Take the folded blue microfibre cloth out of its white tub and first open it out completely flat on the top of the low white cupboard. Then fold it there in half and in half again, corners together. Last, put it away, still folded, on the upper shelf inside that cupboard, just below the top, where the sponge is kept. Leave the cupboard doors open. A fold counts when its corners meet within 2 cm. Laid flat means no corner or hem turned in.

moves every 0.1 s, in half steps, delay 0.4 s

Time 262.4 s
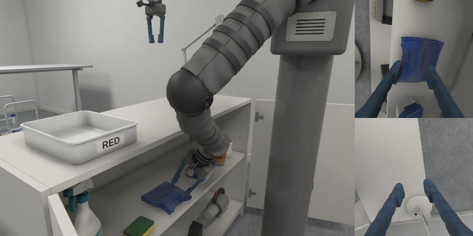C515 R474489569500600500419500558040e557422569 L505625454459586530430449550048e506520372

hold
hold
hold
L491514509500500500490
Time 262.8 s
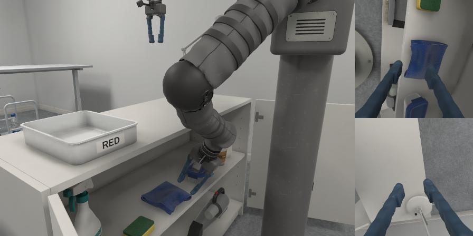C515 R474489569500600500419500558040e557422569 L509620449462588528428453551048e505517367

L478530518501500502473
L463552533502500504500
L454564541503500505469
L455564540
L462554534502500504500
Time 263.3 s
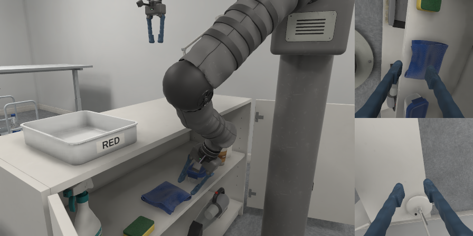C515 R474489568500600500419500558040e557422569 L509622450462588528428453551043e505518368

L473534521
hold
hold
hold
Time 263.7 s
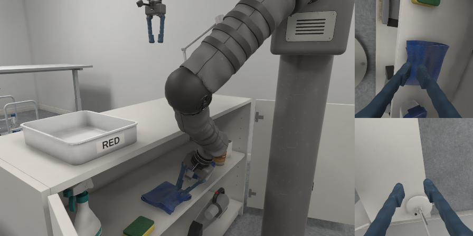C515 R474489569500600500419500558040e557422569 L502631456460587529430451551012e506521376

hold
hold
L500502496488502504505
L502504490475506509512
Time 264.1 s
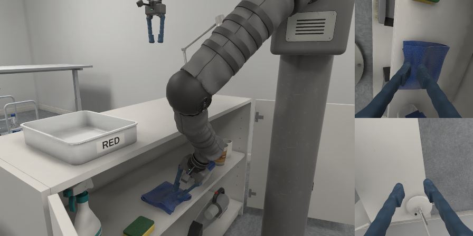C515 R474489569500600500419500558040e557422569 L500633457459587529430450551012e506522378

L503508485457508514500
L502510478444510518520
L501510477436510520500
L503508476433512522507
L503506476432512521500
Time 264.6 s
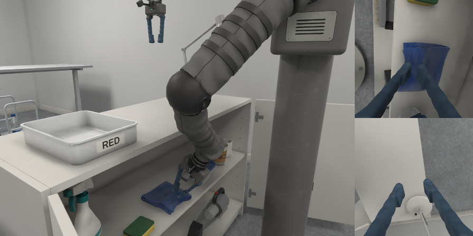C515 R474489569500600500419500558040e557422569 L500634456457588522433453557023e506523382

L503506476430512521507
L503506476430512521500
L504504478433512522504
L505502479441510520500
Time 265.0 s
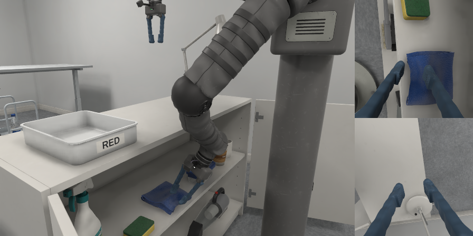C515 R474489569500600500419500558040e557422569 L500636452447585496441468574039e510527395

L504500482450508517500
L505500488465506512500
hold
hold
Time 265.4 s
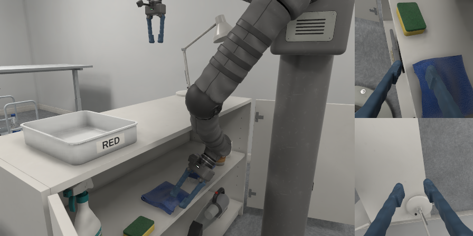C515 R474489569500600500419500558040e557422569 L500637449437572471449489585050e520533409

hold
L500500500
hold
L498500501502500499496
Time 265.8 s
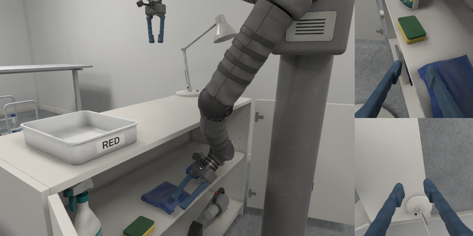C515 R474489569500600500419500558040e557422569 L501636447433564463451500587050e527535415

L498498508513500500500
L494496519529498503488
L492494532546498505500
L487492543560498507490
L485490549569500506500
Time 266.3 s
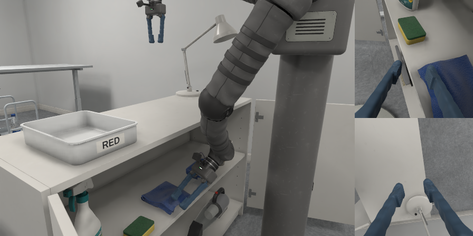C515 R474489569500600500419500558040e557422569 L500636447433565464452499587050e527535415

L484488551574500506493
L481488553574500508500
L477492555574500508491
L468496563574502503500
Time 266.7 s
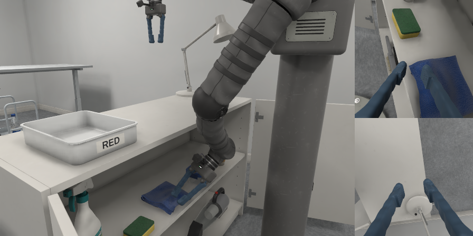C515 R474489569500600500419500558040e557422569 L499635453431570481451474583031e520533408

L455498574574504499493
L438504587571508494500
L426512596568512491495
L427520589558514490500
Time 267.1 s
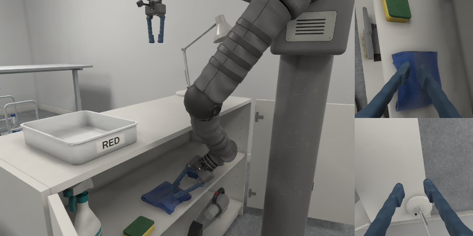C515 R474489569500600500419500558040e557422569 L496634461429569509452442566015e516531401

L437526574545512492500
L458536549530508493500e527516524
L475540529e536522524
L489532513e531520515
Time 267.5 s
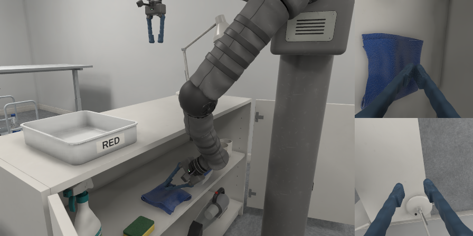C515 R474489569500600500419500558040e557422569 L486635475432563536452424543000e513529402

L495520503502502499500
hold
hold
hold
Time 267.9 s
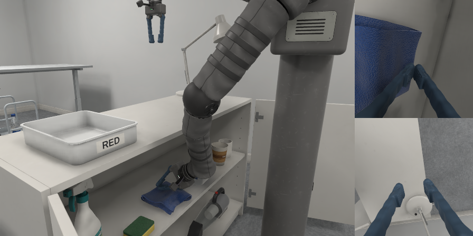C515 R474489569500600500419500558040e557422569 L480641481435560546451420535000e517531406

hold
L500510500
L500520500
L500520500
hold
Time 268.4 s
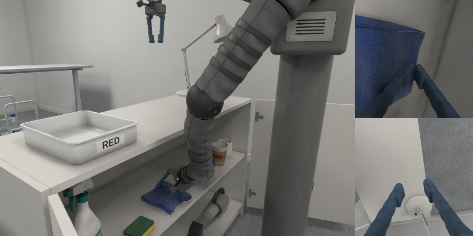C515 R474489569500600500419500558040e557422569 L480642481435560547451420535000e518532406

hold
hold
hold
L500504500
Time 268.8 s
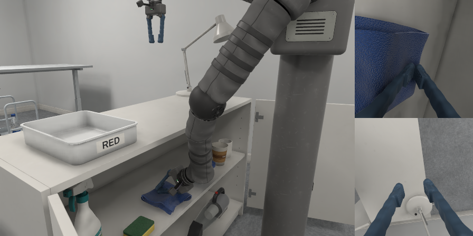C515 R474489569500600500419500558040e557422569 L480644481435560547451420535000e521533408

L500506500
hold
hold
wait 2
L500502500
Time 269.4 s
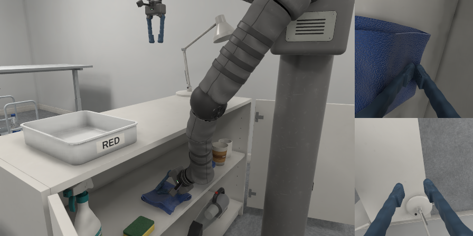C515 R474489569500600500419500558040e557422569 L480645481435560547451420535000e521533409

hold
L500504500
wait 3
L517500489
L533500478
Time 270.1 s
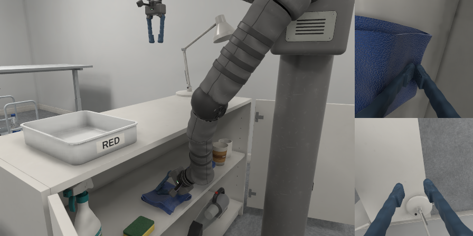C515 R474489569500600500419500558040e557422569 L480645481435560547451420535000e521534409

L547502466
L554502460
L557502458
L559502457
L560502459
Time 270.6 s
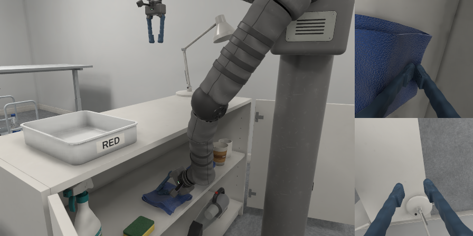C515 R474489569500600500419500558040e557422569 L483645480435560547451420535000e521534406

L554502462
L541502471
hold
hold
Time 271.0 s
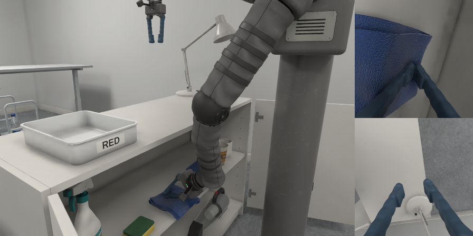C515 R474489569500600500419500558040e557422569 L490645474435560547451420535000e522535401

hold
hold
hold
hold
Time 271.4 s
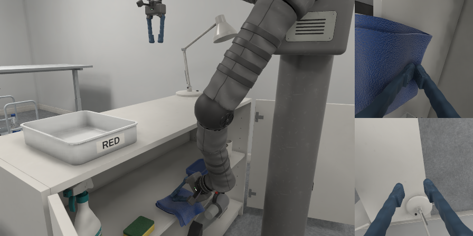C515 R474489569500600500419500558040e557422569 L497645469435560547451420535000e523536396

L485502510
L468502521
L453500534
L446500538
L443500542
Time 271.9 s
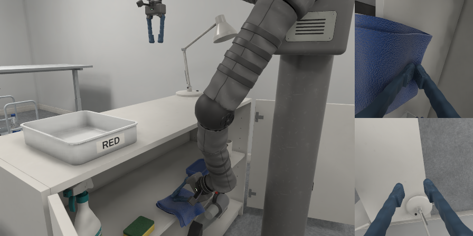C515 R474489569500600500419500558040e557422569 L497645469435560547451420535000e523536396

L442500540
L443500542
L442500540
L443500542
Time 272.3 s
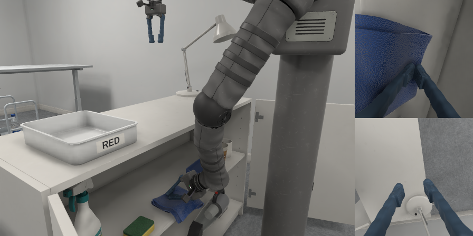C515 R474489569500600500419500558040e557422569 L490645474435560547451420535000e522535400

L449498536
L466482525e483484523
L483464511
L499448498
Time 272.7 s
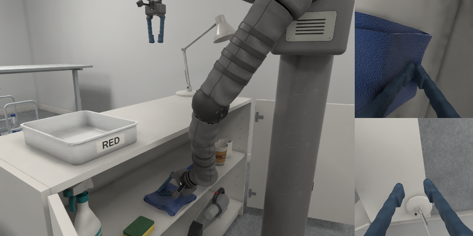C515 R474489569500600500419500558040e557422569 L481645481435560547451420535000e522534408

L513442486498500501510
L533448464486496503500
L553460442472494506522
L572472419459492508500
